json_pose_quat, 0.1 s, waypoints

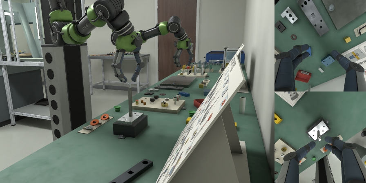R 565 -295 190, 0 -8 -100, -41 -91 7, 24, tips 0 -21 145, 12 20 146, -12 20 146. L 501 348 165, 0 0 -100, 50 87 0, 60, tips 0 39 146, 12 -38 146, -12 -38 146. Base. Camera 1011 -900 313, -55 81 -23, 83 56 -3
{"right": {"position": [0.565, -0.295, 0.190], "rotation": [0.038, 0.977, -0.210, 0.010], "gripper": 0.024, "thumb": [0.000, -0.021, 0.145], "index": [0.012, 0.020, 0.146], "middle": [-0.012, 0.020, 0.146]}, "left": {"position": [0.501, 0.348, 0.165], "rotation": [0.000, 0.256, 0.967, 0.001], "gripper": 0.060, "thumb": [0.000, 0.039, 0.146], "index": [0.012, -0.038, 0.146], "middle": [-0.012, -0.038, 0.146]}, "base": [0.000, 0.000, 0.000]}

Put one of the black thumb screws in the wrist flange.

{"right": {"position": [0.563, -0.285, 0.196], "rotation": [0.045, 0.977, -0.210, 0.011], "thumb": [0.000, -0.022, 0.145], "index": [0.012, 0.021, 0.146], "middle": [-0.012, 0.019, 0.146]}, "left": {"position": [0.501, 0.349, 0.166], "rotation": [-0.001, 0.257, 0.966, 0.001], "thumb": [0.000, 0.039, 0.145]}}
